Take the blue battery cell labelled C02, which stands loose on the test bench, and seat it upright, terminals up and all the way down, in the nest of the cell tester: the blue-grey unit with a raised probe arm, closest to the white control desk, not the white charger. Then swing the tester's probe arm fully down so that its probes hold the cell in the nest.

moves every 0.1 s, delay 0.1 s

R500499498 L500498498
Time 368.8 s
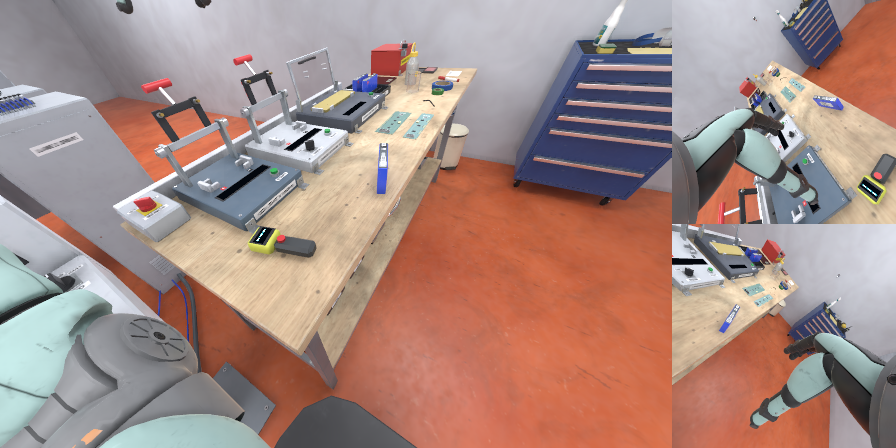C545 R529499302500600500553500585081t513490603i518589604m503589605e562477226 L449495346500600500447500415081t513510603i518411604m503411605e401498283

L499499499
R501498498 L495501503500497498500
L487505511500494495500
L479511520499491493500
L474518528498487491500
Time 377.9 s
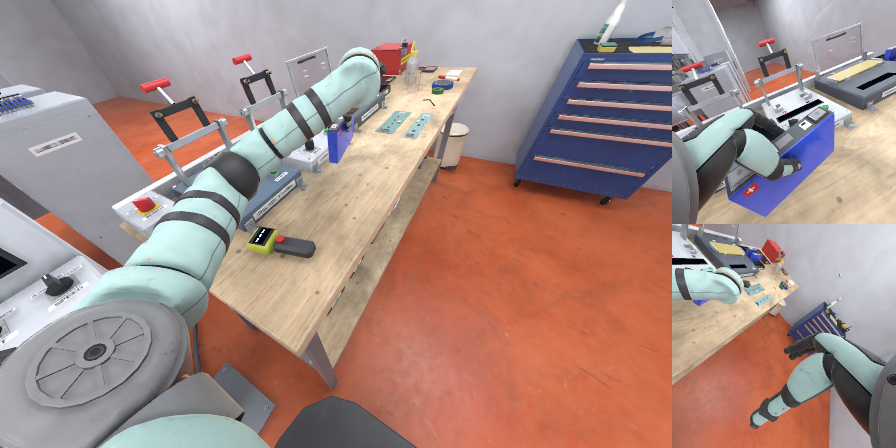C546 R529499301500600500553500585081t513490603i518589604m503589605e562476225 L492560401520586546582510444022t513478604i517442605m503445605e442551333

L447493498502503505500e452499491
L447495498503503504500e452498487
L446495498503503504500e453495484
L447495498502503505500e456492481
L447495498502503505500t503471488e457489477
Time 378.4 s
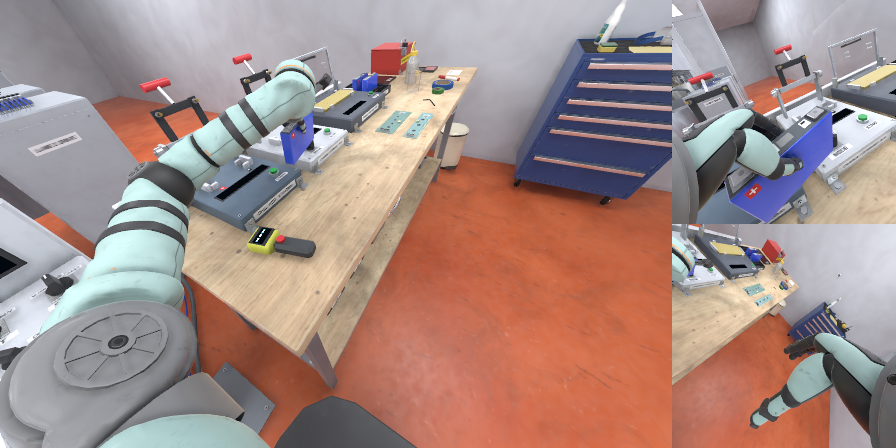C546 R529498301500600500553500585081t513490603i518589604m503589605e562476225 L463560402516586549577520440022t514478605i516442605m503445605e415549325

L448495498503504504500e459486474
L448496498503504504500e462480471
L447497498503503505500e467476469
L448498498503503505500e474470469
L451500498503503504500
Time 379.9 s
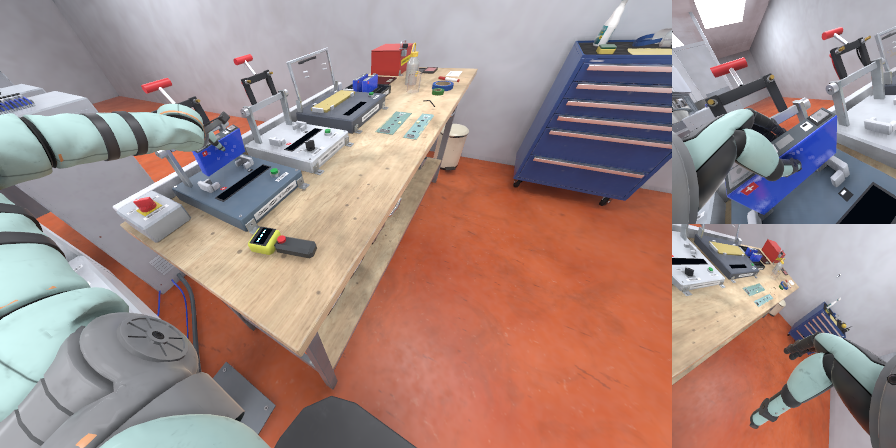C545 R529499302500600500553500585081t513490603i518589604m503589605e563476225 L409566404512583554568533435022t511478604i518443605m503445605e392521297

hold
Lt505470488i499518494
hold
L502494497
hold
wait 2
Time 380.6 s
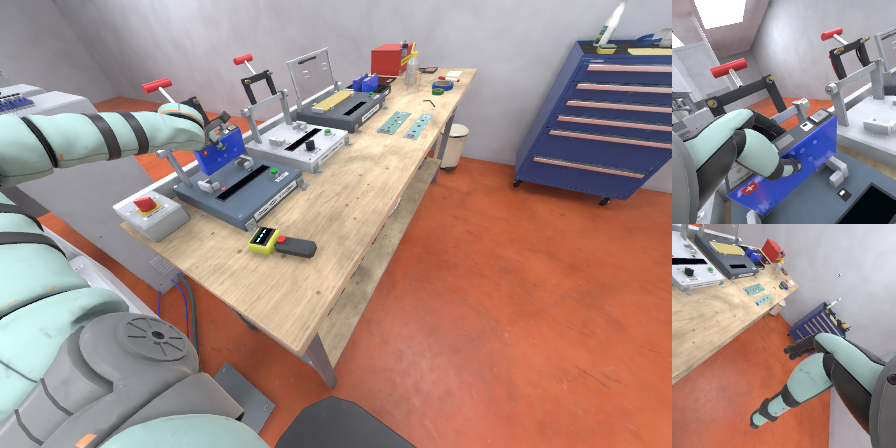C545 R529499302500600500553500585081t513490603i518589604m503589605e563476225 L410566404512583554568533435022t512478604i518443605m503445605e392521297

L496497494500499499500
L493499492499497498500
L495500493
L499500496t506470487
L501501497
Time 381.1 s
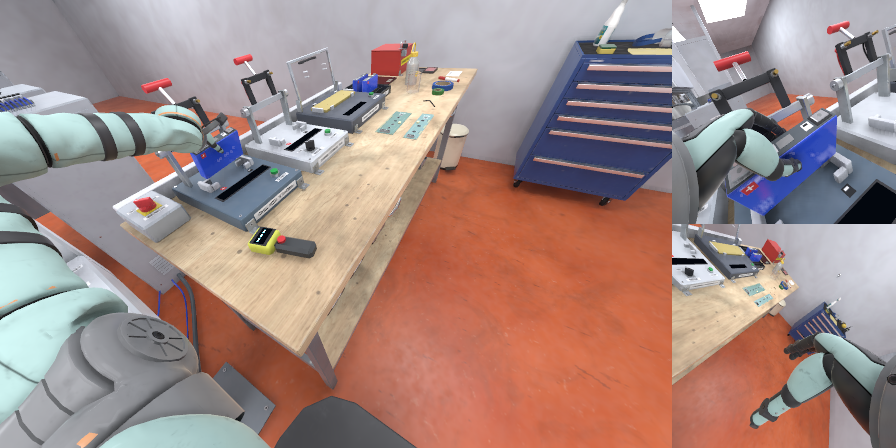C545 R529499302500600500553500585081t513490603i518589604m503589605e563476225 L408568403512583554571531436022t512478604i518443605m503445605e392520296

L500501497
L499500495
L498499493
L500500496498500502500
L503502500495500503500
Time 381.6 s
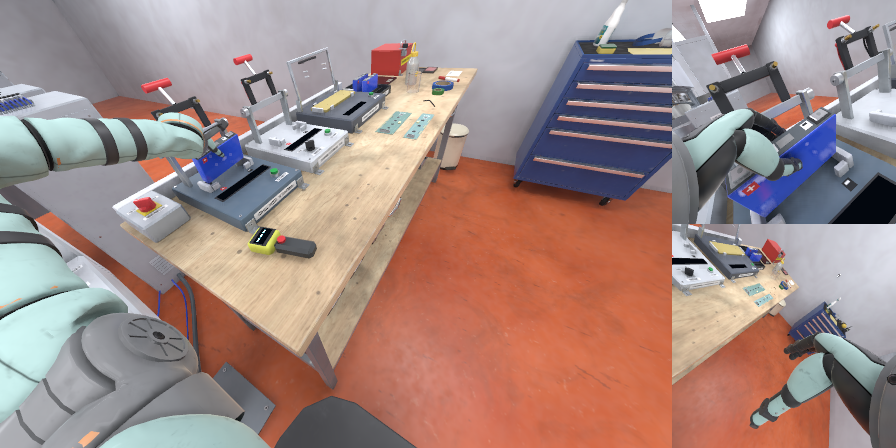C545 R529499302500600500553500585081t513490603i518589604m503589605e563476225 L407571402512584553570531436021t513478604i518442605m503445605e392520297

L506501499496500503500
L507499497498500501500
L502498498497500495500
L496499500494500490500
L491500502493500488500
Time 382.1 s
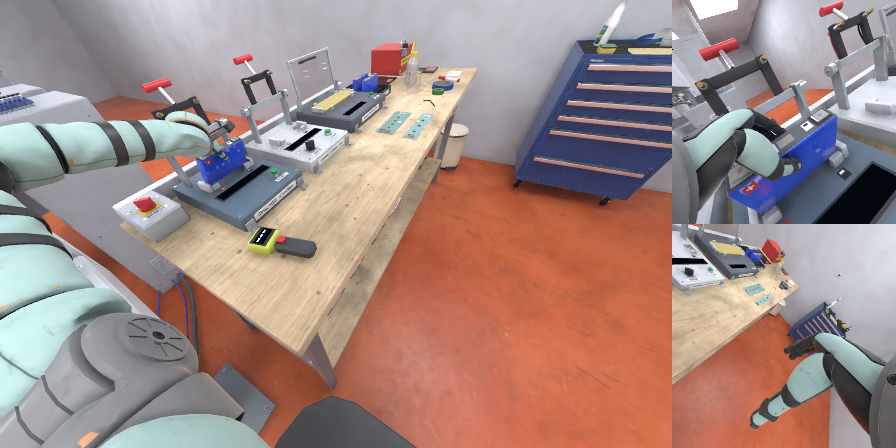C545 R529499302500600500553500585081t513490603i518589604m503589605e563476225 L408574403514588546571524434021t512477604i518442605m503444605e391524299

L489501503493500488500
L491502503494500489500
L494501502496500492500
L497497499498500496500
L500496497
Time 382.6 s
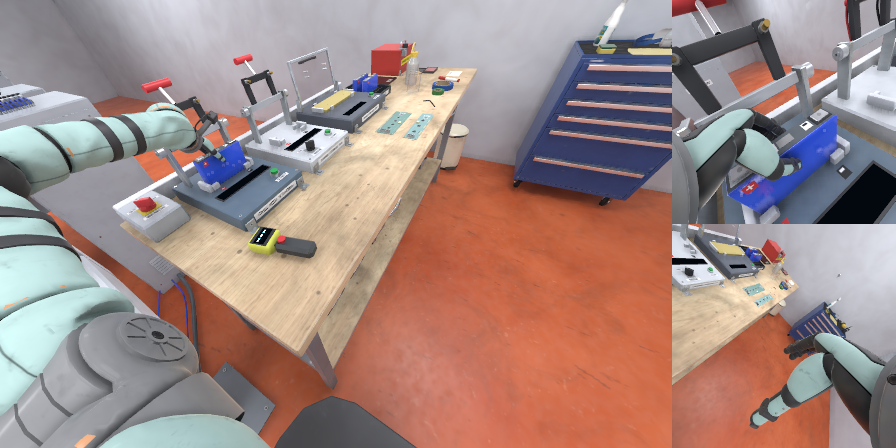C545 R530499302500600500553500585081t513490603i518589604m503589605e563476225 L404577405531588535573502432021t513477604i518442605m503444605e391527301

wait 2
L501497498t503478492i499515495m501509496
Lt501492498i499505499m500503499
L501495498t500501500i500499500m500499500
L500492498t500501500i500499500m500499500
L500484496t501501500i501498500m500498500
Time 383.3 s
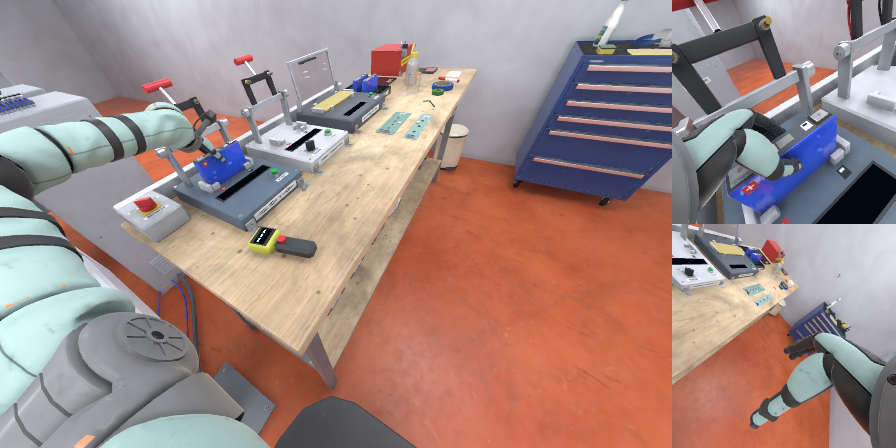C545 R529499302500600500553500585081t513490603i518589604m503589605e563477225 L404576405531588535573502432025t512479605i518440606m503443605e391527301

L500475495t501502500i500498500m500498500
L498466494t500506500i500495500m500495500
L497459493502499501500t500508500i500492500m500492500
L495455493507496505500i500495500m500494500
L492454492511494508500i500499500
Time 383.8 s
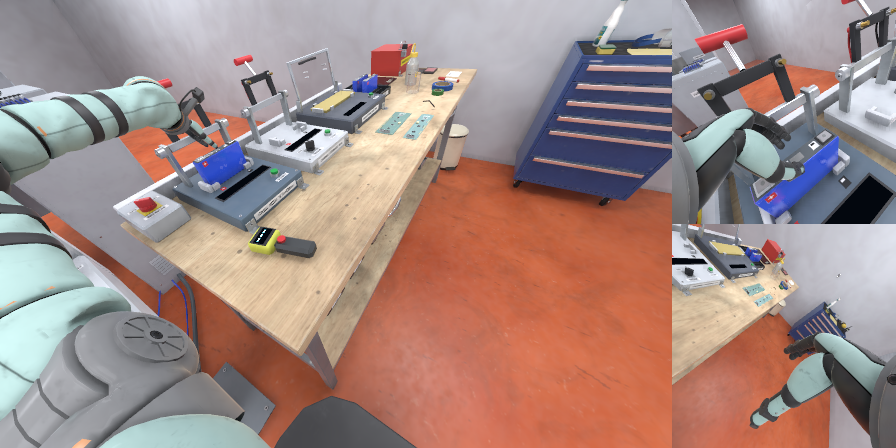C545 R529499302500600500553500585081t513490603i518589604m503589605e563477226 L403560404529588538574505433038t513485605i518433606m503436606e392519297

L491453491513493509500t500501500
L490453492514493510500e503484487
L485455496513493509500
L478459501512494508500m501500500
L469465509507496505500
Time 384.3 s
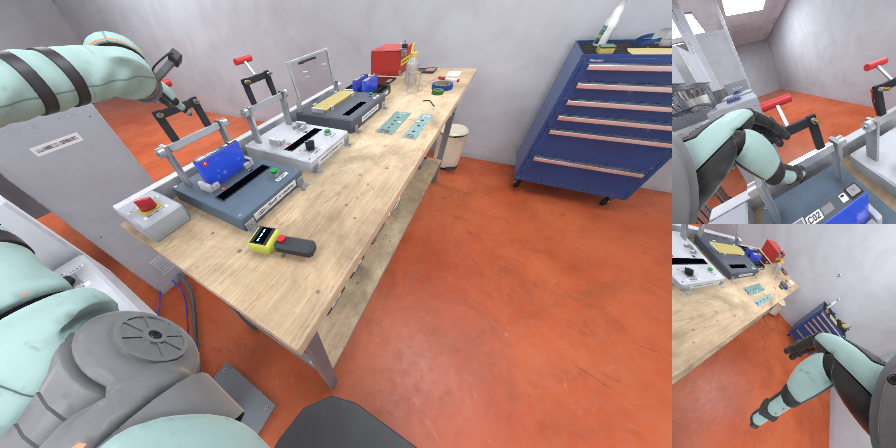C545 R529499302500600500553500585081t513490603i518589604m503589605e562477226 L395534402508578562579533448041t513487604i518434606m503434606e393510290

L462470516
L460478521501500501500
L461488523
L473506523501499500500
L489519522
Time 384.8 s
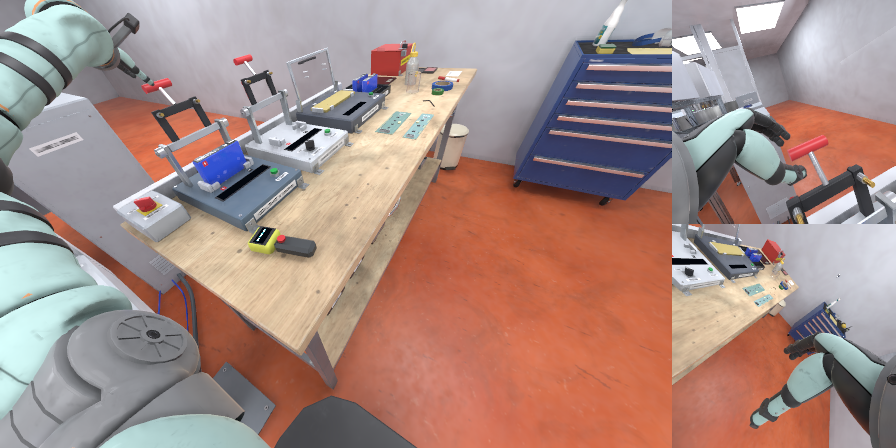C545 R529499302500600500553500585081t513490603i518589604m503589605e563477226 L375523413505576564579536451041t513487604i518434606m504434606e394531306

L499516517
L503511510
L502505503
hold
L500499498
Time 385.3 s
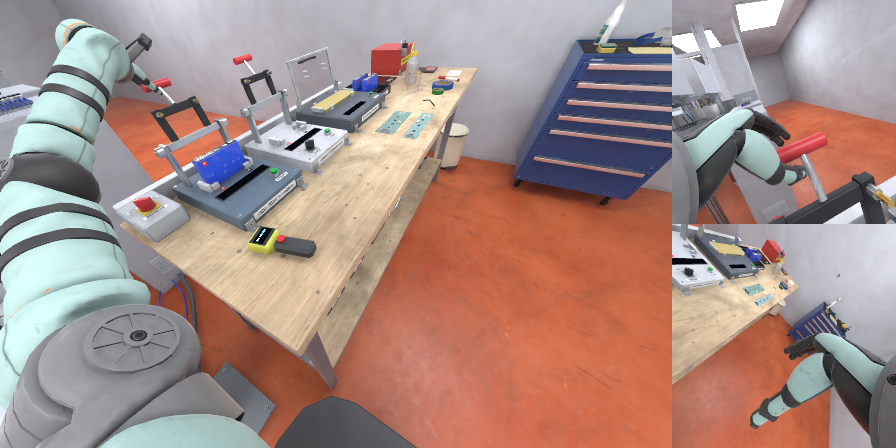C545 R529499302500600500553500585081t513490603i518589604m503589605e562476225 L374530420504576565579537452041t513487604i518434606m504434606e398536312

hold
hold
hold
L502497497t500495500i500506500m500506500
hold
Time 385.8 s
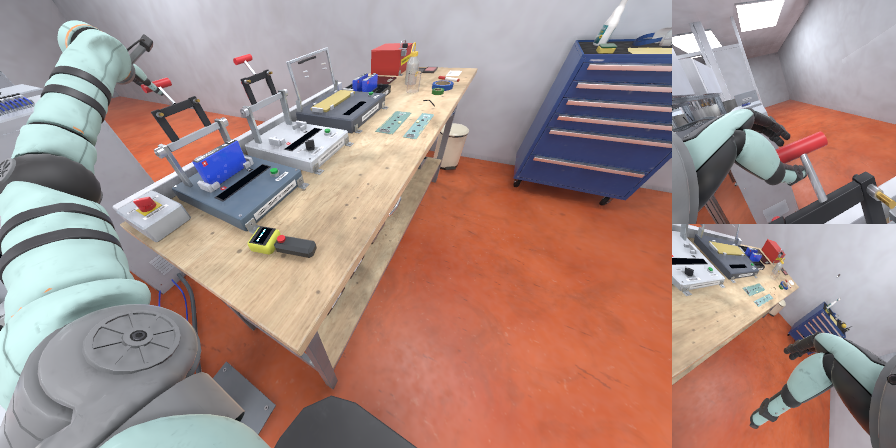C545 R529499302500600500553500585081t513490603i518589604m503589605e563476225 L374530420504576565579537452041t513487604i518434606m504434606e398536312

L502497496t500495500i500506500m500506500
Lt500496500i500507500m500506500
L503497496500500501500t500496500i500507500m500506500
L503497496t500496500i500507500m500506500
L503497496t499496500i500503500m500506500
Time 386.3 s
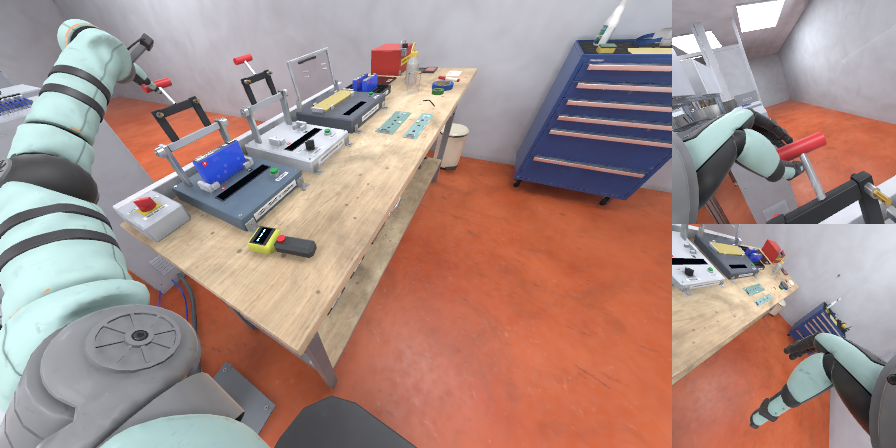C545 R529499302500600500553500585081t513490603i518589604m503589605e563477225 L375530420503576565579538452024t513480605i518444606m504444606e397536311

L505497495t499495500i499502499m500501499
L509496493501500501500t500495500
L513494490502500502500t500495500
L518493486502500503500t500495500
L523493483502501504500t500497499i500504499m500501500
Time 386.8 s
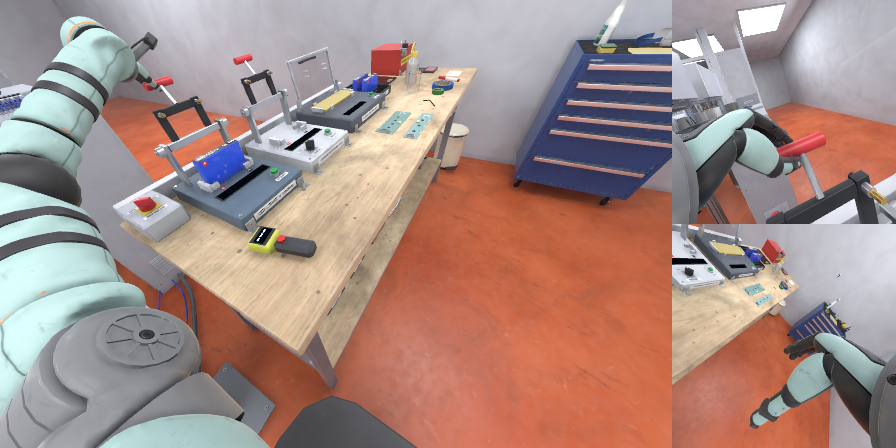C545 R529499302500600500553500585081t513490603i518589604m503589605e563476225 L379528417501574567578541453017t513474605i517444606m504445605e393531305

L530496481502501504500t501490496i500509497m500505498e499459474
L534500478502500505500t502483493i500514495m500508497e505458476
L535506477503500505500t503481493i499515495
L534511478503501504500i499513496
L531517479502501504500
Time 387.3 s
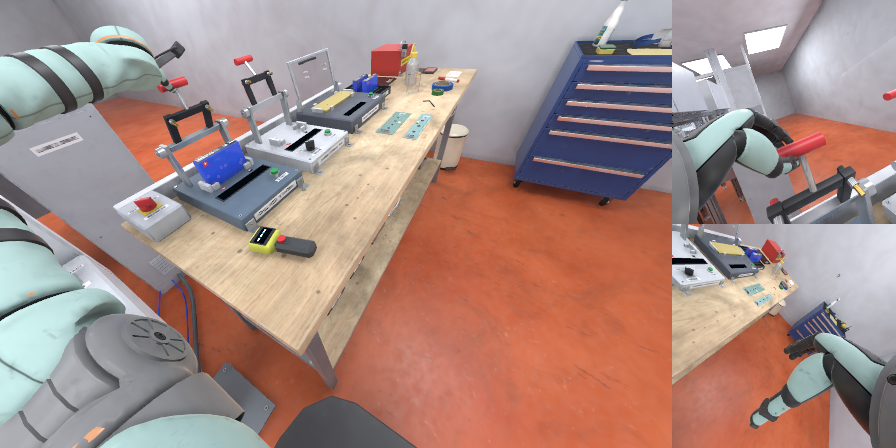C545 R529499302500600500553500585081t513490603i518589604m503589605e562477226 L396530407494570571573552456014t511474604i518447604m504447604e395511293

L529521480502500505500t505480493i499511497
L527524482502500505500m500504499
L525526484502500505500
L521527485502501504500t505484494i499511496m500502499
L517526488503501504500t505487495
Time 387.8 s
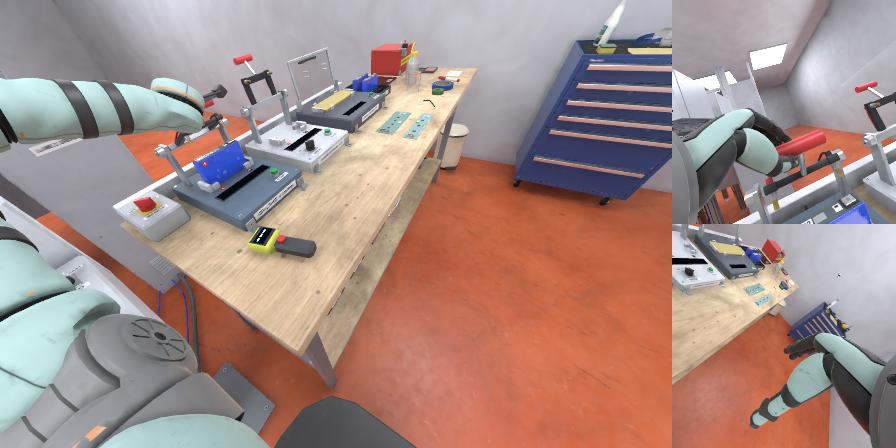C545 R529499302501600499553500585081t513490603i518589604m503589605e563476225 L410544397487565575567561459011t511471604i518446605m504449604e395512293

L513522490502500504500t505486495i500512496
L510517492502500503500t505485494i500514496m500502500
L508512493501500502500t505484493i500514495
L506505494501500502500t506481493i499512496m500502499
L504499495t507479492i499509497
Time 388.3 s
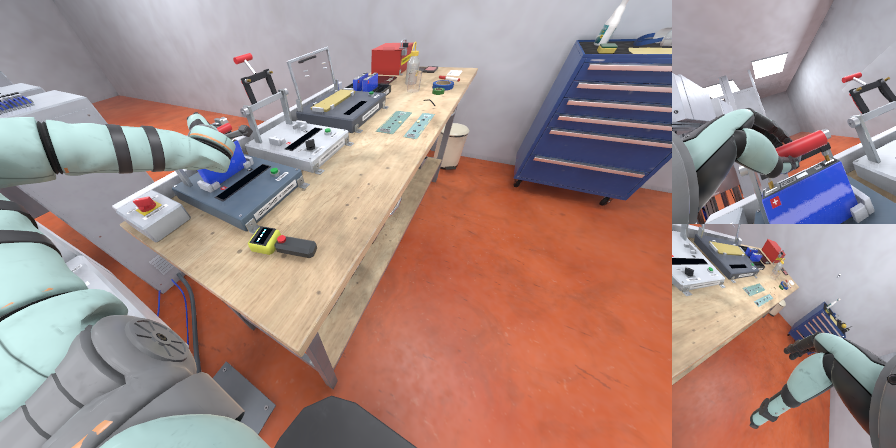C546 R530499301501600499553500585081t513490603i518589604m503589605e563476224 L415557394483561577564567461011t511473604i518448605m504450604e393519297

Lt506482493i499512496m500502499
hold
Li499514495
Lt505488496i500511497
L503494496t502496499i500504499m500501500
L503494495t500501500i500499500m500499500
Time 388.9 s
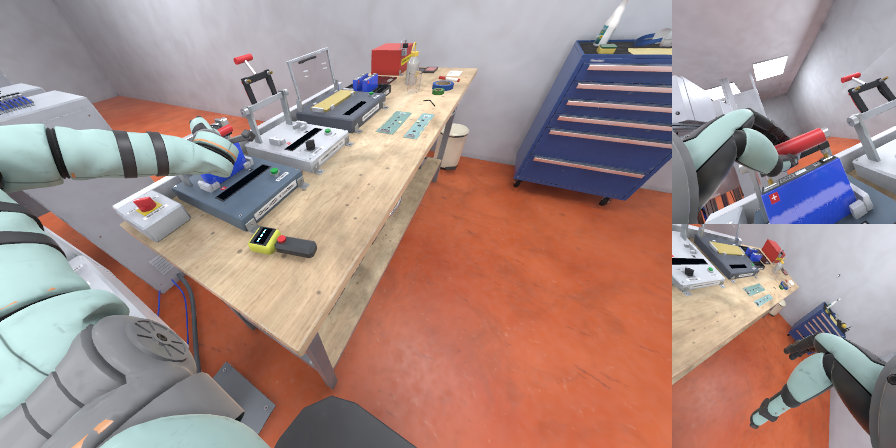C545 R530499302501600500553500585081t513490603i518589604m503589605e563476225 L415557394483561578563567461010t511471604i518446605m504449604e393520297

L503493495t500501500i500499500m500498500
L503492493t500502499i500499499m500499499
L503488488t500502500i500499500m500499499
L504483483t501507500i500496500m500497499
L505476478t501512501i500490500m500491499
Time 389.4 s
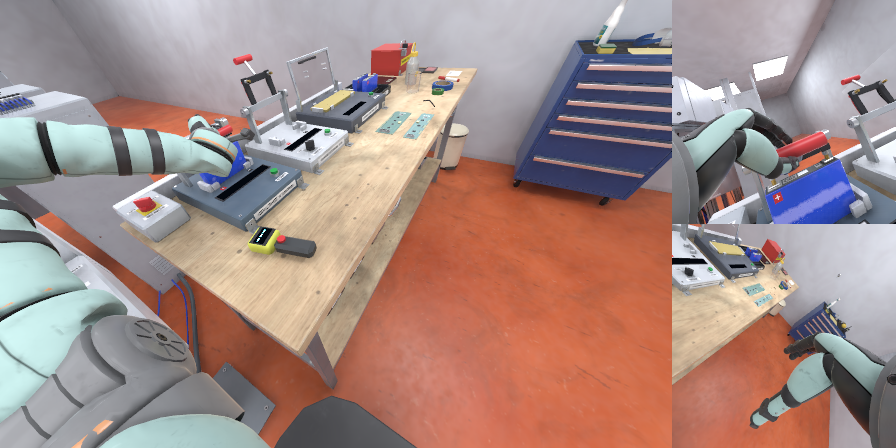C545 R529499302500600500553500585081t513490603i518589604m503589605e563477225 L416554391483561578563567461019t511474604i518442606m503443605e394514294

L505471476t501514500i500489499m500487500e504477478
L504468477t501511500i500493499m500491500e498485477
L504467479i500497500m500496501e494492478
L503470482e493497483
L502477487e494501488
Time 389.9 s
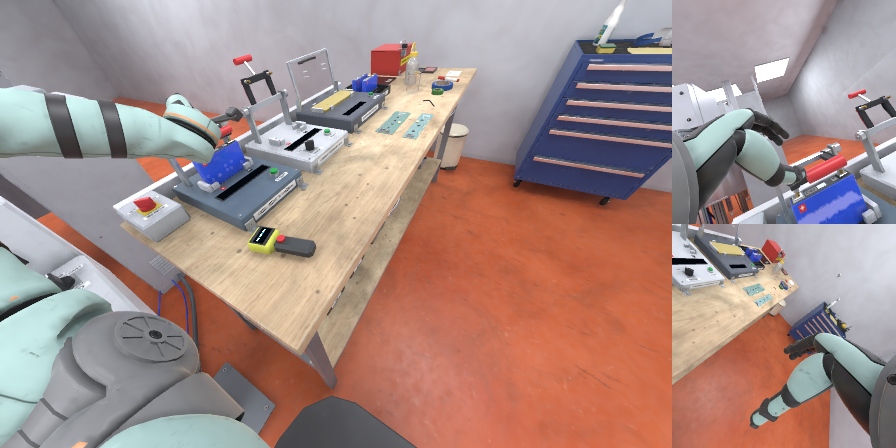C545 R529499302500600500553500585081t513490603i518589604m503589605e562477226 L419538379483561578563567461045t512489604i518431605m503432605e393505282

L502486493e496502495
Le498502500
hold
L500498498
hold
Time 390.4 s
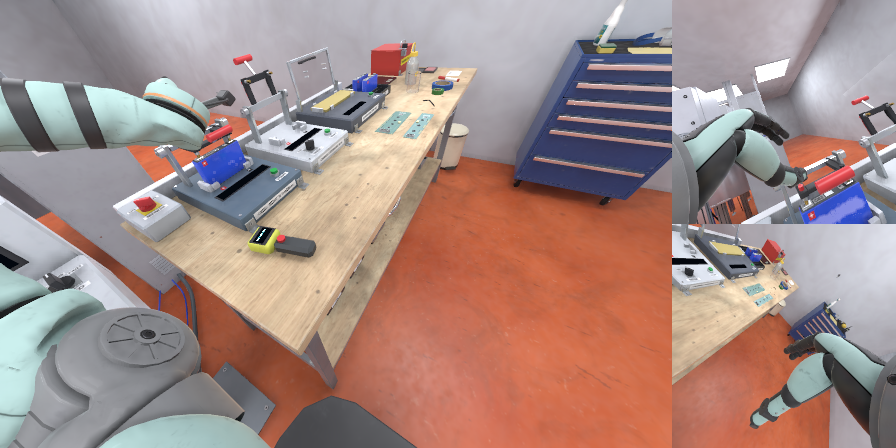C545 R529499302500600500553500585081t513490603i518589604m503589605e562477226 L419534377483561577563567461046t512490604i518431605m503431606e392505280

hold
hold
hold
hold
hold
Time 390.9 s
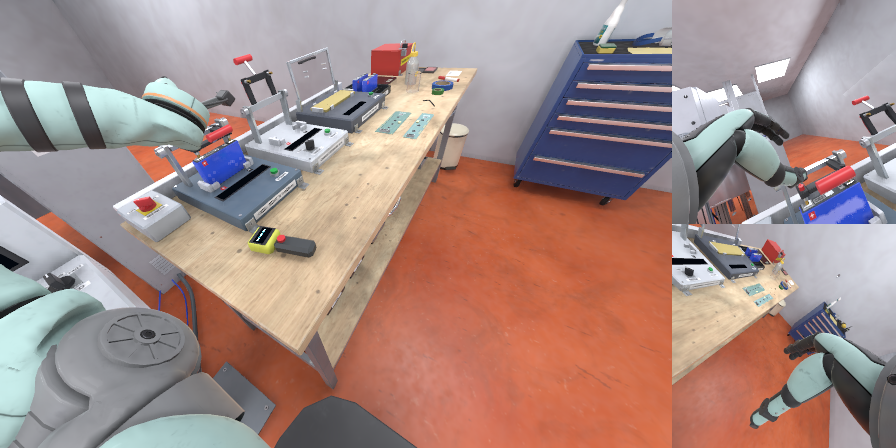C545 R529499302500600500553500585081t513490603i518589604m503589605e562477226 L419534377483561577563567461046t512490604i518431605m503431606e392505280

hold
hold
hold
hold
hold
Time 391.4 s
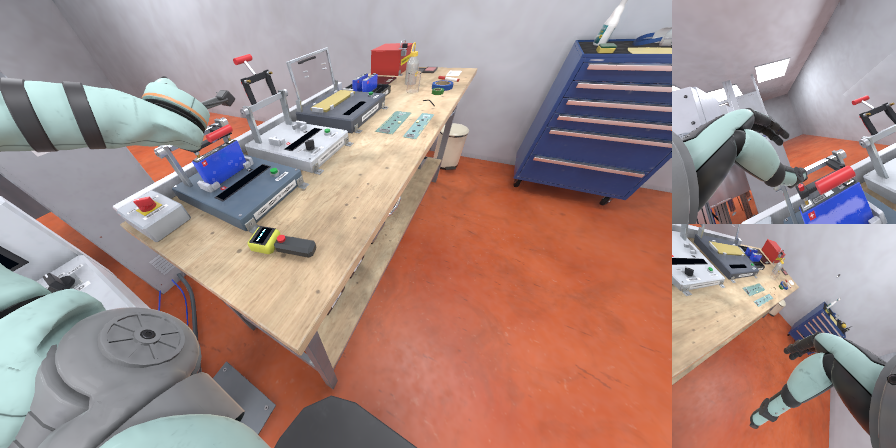C545 R529499302500600500553500585081t513490603i518589604m503589605e562477226 L419534377483561577563567461046t512490604i518431605m503431606e392505280

done
